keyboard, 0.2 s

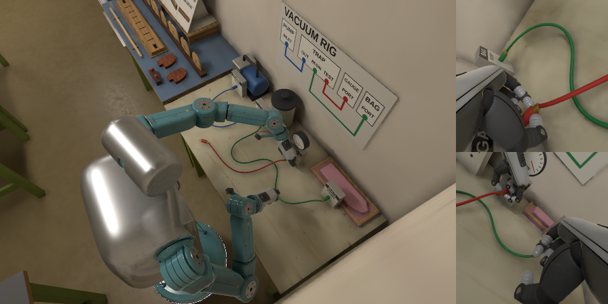R 86 1086 386, 11 99 6, 86 -12 49, 14, tips 17 26 106, 17 68 108, 6 43 74. L 194 1143 602, 15 98 9, -51 0 86, 4, tips 18 -33 107, 19 -59 108, 7 -45 66. Base. Camera 1179, -5 87 49, 100 6 0

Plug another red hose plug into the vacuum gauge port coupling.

R> x1 L> d2 x4
